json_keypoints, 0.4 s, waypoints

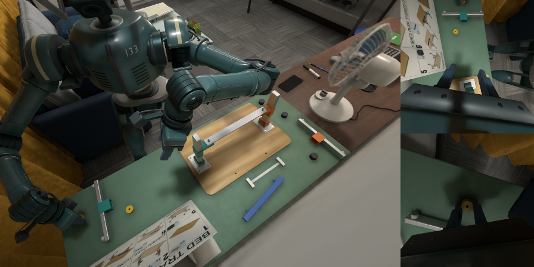R 495 -247 16, -1 0 -100, -63 -78 0, 24. L 416 113 259, 0 -40 -92, -100 0 0, 52. Base. Camera 681 184 697, -55 7 -83, 19 98 -4
{"right": {"points": [495.3, -247.3, 136.0, 508.6, -230.3, 15.9, 480.7, -264.6, 16.1]}, "left": {"points": [416.3, 161.5, 369.3, 380.0, 113.3, 259.5, 452.4, 113.4, 259.4]}, "base": [0.0, 0.0, 0.000]}

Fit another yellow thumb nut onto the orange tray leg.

{"right": {"points": [495.0, -247.3, 178.0, 501.0, -239.7, 58.0, 488.4, -255.2, 58.0]}, "left": {"points": [423.0, 140.7, 356.1, 388.6, 86.5, 248.4, 457.6, 106.9, 240.5]}, "base": [-0.1, 0.1, 0.000]}
